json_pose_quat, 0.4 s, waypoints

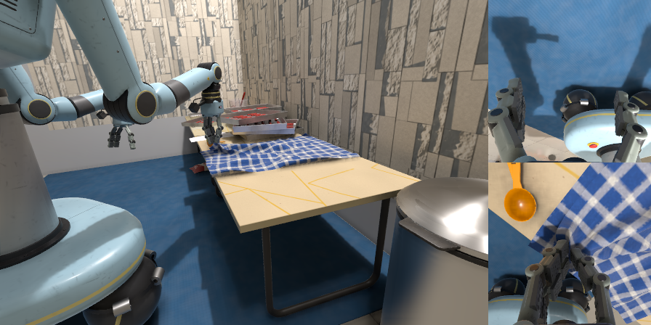R 540 -186 378, 0 3 -100, 1 -100 -3, 2. L 465 242 342, -24 0 -97, 0 -100 0, 104. Camera -158 -704 582, 82 47 -32, 48 -88 -7
{"right": {"position": [0.540, -0.186, 0.378], "rotation": [0.016, -1.000, -0.007, -0.002], "gripper": 0.002}, "left": {"position": [0.465, 0.242, 0.342], "rotation": [0.001, 0.993, 0.000, -0.120], "gripper": 0.104}}

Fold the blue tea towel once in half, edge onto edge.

{"right": {"position": [0.538, -0.184, 0.360], "rotation": [0.016, -1.000, -0.005, -0.003], "gripper": 0.001}, "left": {"position": [0.465, 0.241, 0.342]}}
